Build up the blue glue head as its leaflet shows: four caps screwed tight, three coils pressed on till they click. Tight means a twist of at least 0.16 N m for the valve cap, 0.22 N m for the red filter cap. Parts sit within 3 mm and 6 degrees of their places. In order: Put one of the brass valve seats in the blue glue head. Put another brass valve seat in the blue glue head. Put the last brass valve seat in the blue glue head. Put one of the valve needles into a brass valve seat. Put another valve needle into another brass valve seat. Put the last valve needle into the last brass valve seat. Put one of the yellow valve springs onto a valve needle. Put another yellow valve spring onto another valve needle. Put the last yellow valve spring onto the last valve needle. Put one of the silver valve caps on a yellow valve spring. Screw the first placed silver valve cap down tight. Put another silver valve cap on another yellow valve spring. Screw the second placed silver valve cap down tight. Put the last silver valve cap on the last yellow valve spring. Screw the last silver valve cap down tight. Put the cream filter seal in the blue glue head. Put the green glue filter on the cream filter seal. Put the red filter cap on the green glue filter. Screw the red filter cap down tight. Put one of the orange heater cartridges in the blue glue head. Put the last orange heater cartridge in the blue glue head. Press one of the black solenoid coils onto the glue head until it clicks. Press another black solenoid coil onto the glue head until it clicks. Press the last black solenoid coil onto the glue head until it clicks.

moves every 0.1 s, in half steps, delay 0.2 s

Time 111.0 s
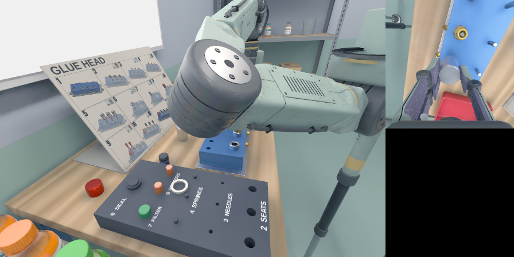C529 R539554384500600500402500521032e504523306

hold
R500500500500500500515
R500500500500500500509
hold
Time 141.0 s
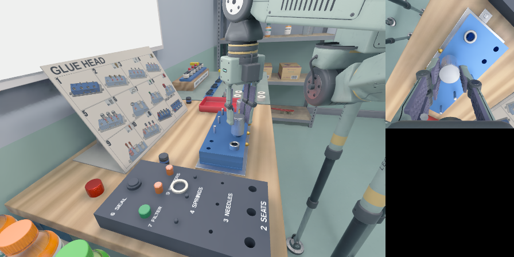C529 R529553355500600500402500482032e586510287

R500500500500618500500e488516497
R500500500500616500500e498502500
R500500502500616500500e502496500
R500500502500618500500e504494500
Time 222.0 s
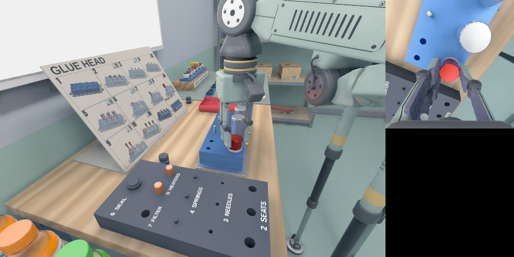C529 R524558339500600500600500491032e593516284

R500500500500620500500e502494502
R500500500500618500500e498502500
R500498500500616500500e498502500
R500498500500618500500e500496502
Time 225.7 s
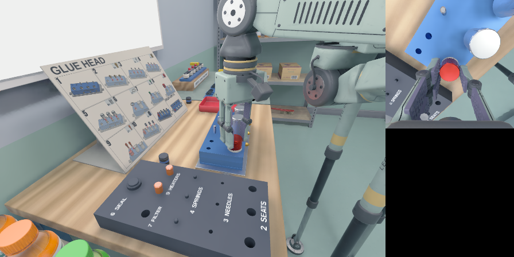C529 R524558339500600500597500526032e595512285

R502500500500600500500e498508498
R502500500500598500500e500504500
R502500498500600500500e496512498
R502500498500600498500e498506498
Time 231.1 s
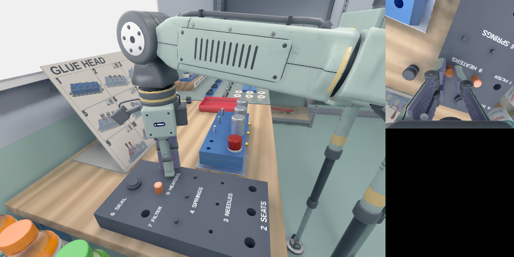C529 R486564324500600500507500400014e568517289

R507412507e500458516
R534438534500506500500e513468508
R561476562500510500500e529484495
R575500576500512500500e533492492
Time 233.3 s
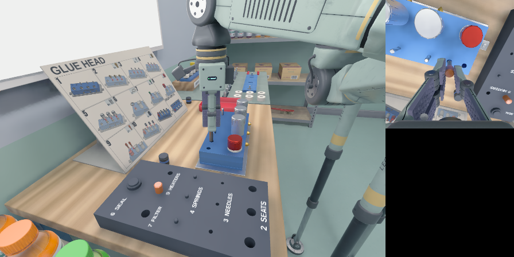C529 R511554349500600500494500400014e577510289

R500510500
R500510500e502498500
R500510500
R498510500
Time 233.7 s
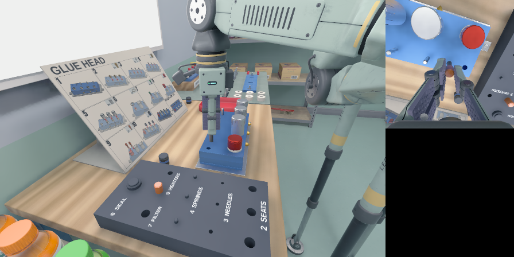C529 R511556349500600500494500400014e577511288

R498508500
R500508500
R500510500
R500510500
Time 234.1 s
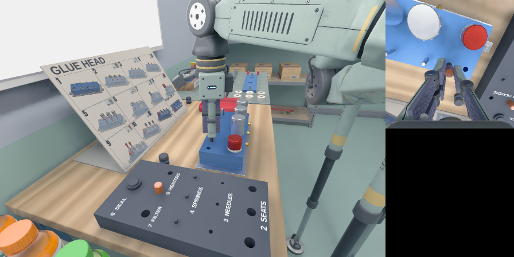C529 R511558349500600500494500400014e577512288

R500510500
R500510500
R500510500
R500508500
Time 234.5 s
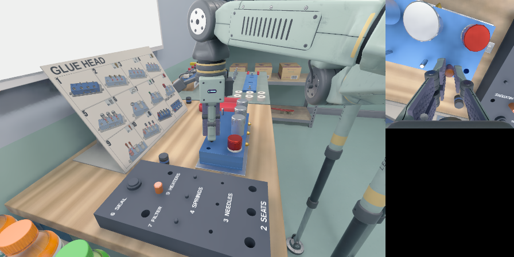C529 R511561349500600500494500400014e576513288

hold
hold
R500502500500502500514
R500502500500502500511
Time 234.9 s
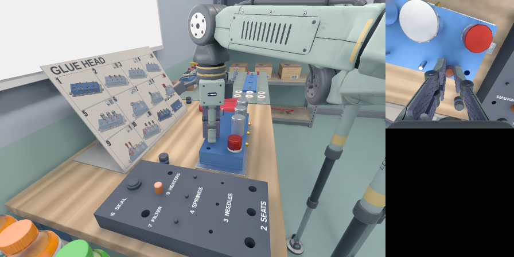C529 R511562349500600500494500400014e576514288

hold
hold
hold
hold
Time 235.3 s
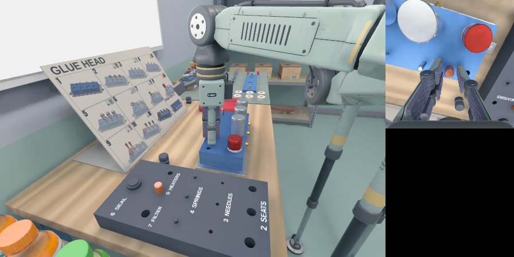C529 R511562349500600500493500400028e576514287

R498486498e501488504
R499466496500498500504e503480506
R483460478500494500500e501482506
R458470446500488500500e498492504
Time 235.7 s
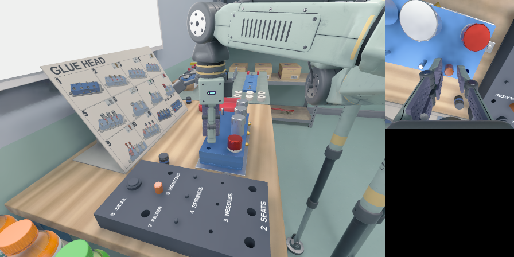C529 R511558348500600500494500400025e577512288

R439486424500486500500e492504501
R436500417500484500500e486506502
R432506415498482500500e484506502
R434506415498484500500e477510503
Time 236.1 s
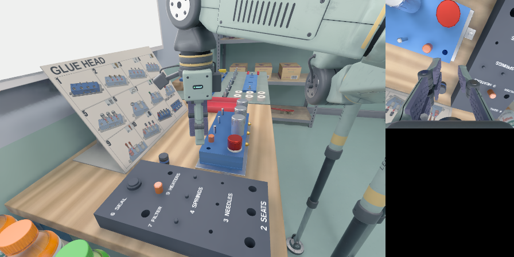C529 R499554334500600501504501400029e575512289

R438508418498484500500e475510505
R443512424498486502500e475508505
R455514444498490502500e481508504
R470518464498492502500e486510502
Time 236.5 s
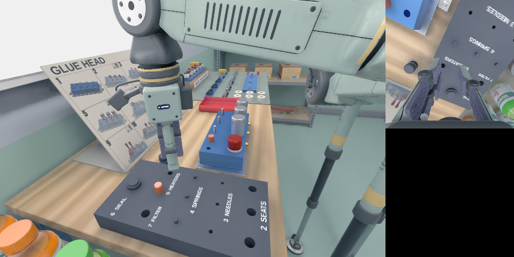C529 R486556316501600501516500401029e570514290

R484518480e494510499
R495510493e502504498
R500504500
hold
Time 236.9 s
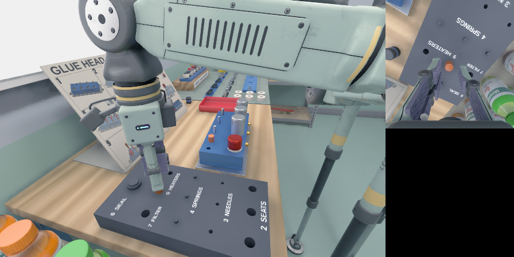C529 R481559311500600500520500402029e567515290

hold
hold
R498512500
R498522502
R498524502
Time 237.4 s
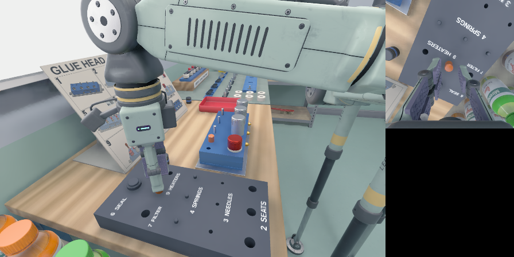C529 R481560311500600500520500402029e567516290

R500518502
R500510502
R500504500
hold
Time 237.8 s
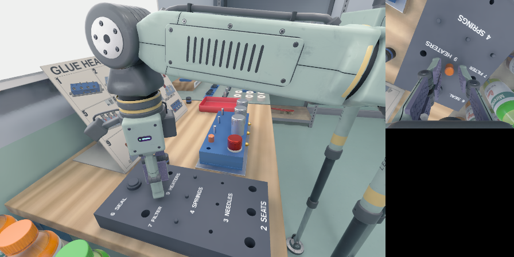C529 R481564312500600500520500402029e567518289

R500500498500500500479
hold
R500500500
hold
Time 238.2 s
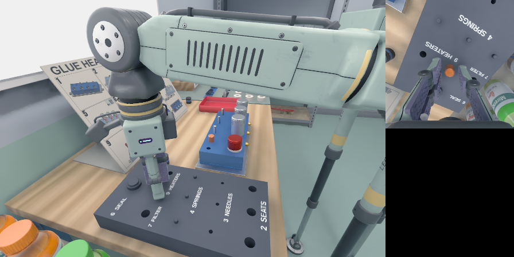C529 R481565311500600500520500402025e567518289

hold
hold
hold
hold
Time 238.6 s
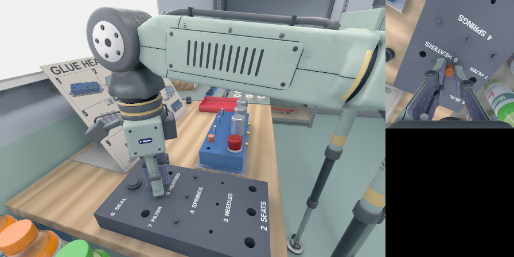C529 R481565311500600500520500402014e567518289

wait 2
R500478500
R498450502e499472510
R500424502500498500500e496458516
R507412507500490500500e500454516
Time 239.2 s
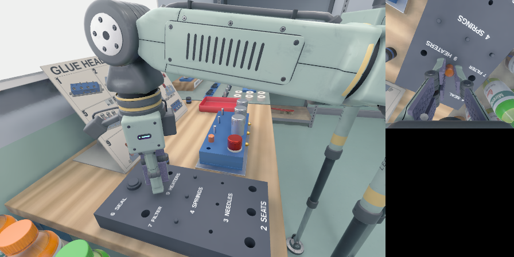C529 R481559311500600500520500402014e567516290

R531430530500458500500e521454511
R554464555500424500500e538466501
R564482568500410500500e539484493
R568490571502408498500e530504488
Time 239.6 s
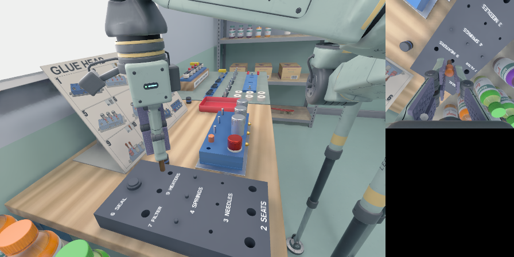C529 R487545318499600499549500413014e571506292

R568498571502408498500e527502491
R569502577502408498500e527498495
R560512566502422498500e523496497
R546526548502438498500e517504494
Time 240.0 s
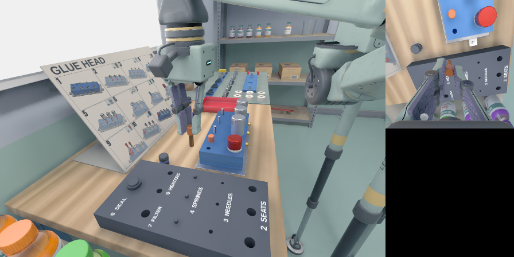C529 R502544334499600499593500464014e578505290

R527534527502464498500e505518491
R509536511e499522490
R500526502e499514494
R498512500500498500500
